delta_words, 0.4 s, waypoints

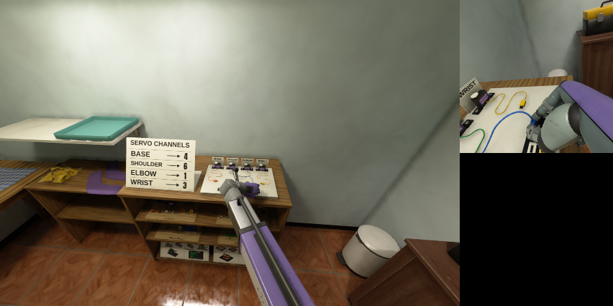R 122 643 652, 7 64 77, 98 8 -16, 0, tips 15 41 121, 16 63 122, 7 32 71, -8 29 65, -17 31 57. Base. Camera 705, 0 55 84, 100 0 0

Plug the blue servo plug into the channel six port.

R down 4 tipright 1t503518491i503481494m500500500r500500499l501500501 B500500500
